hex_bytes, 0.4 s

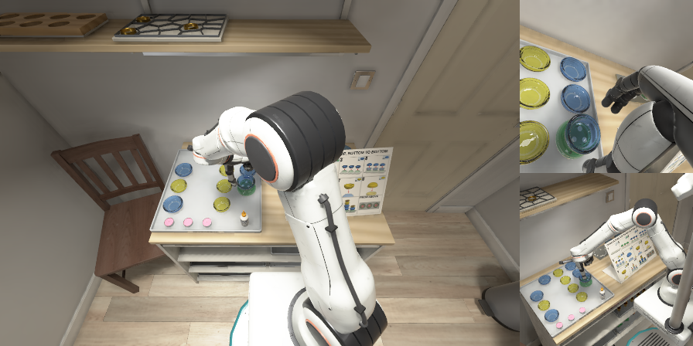R -73 688 568, 10 99 -2, 55 -4 84, 97, tips 21 7 176, 33 125 178, 9 125 178, -14 57 94, -30 55 84. Base. Head 0 50. Camera 828, 0 77 64, 100 0 0

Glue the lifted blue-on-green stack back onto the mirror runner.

7F28BF8CF88D906A3D49D800800800800800800800800800800800800800800800800800800800800
